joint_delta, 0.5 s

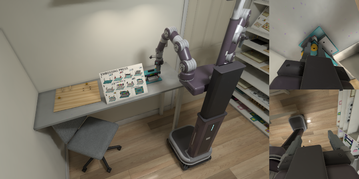R joints 59 1 19 107 0 53 -59, 229 -470 328, 0 0 -100, 0 -100 0, 94. L joints 6 42 14 98 0 26 -149, 468 231 118, 0 0 -100, -60 80 0, 24. Torso joints 906. Base. Camera -843 915 1094, 73 -22 -65, -34 -94 -5

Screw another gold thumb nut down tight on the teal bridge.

L500500500500500501490514 B500500500
